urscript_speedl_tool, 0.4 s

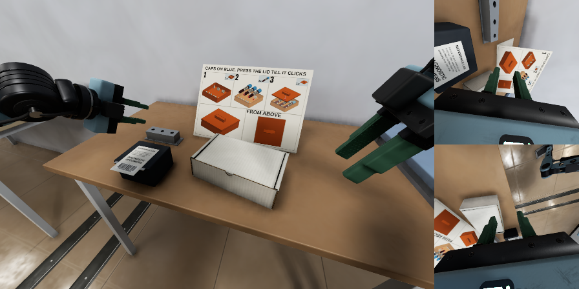R 193 151 176, -34 93 13, -37 0 -93, 44. L -210 186 416, 46 50 74, 26 -87 42, 30. Base. Head 10 35. Camera 1175, 0 57 82, 100 0 0

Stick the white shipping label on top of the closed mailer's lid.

speedl(in_tool([0.000, 0.000, 0.000, 0.00, 0.00, 0.00]), a=5) # right
rq_move(154) # right
speedl(in_tool([0.000, 0.000, 0.000, 0.00, 0.00, 0.00]), a=5) # left
rq_move(186) # left
set_base([-0.066, -0.139, 0.476])
set_head([0.00, 0.00])
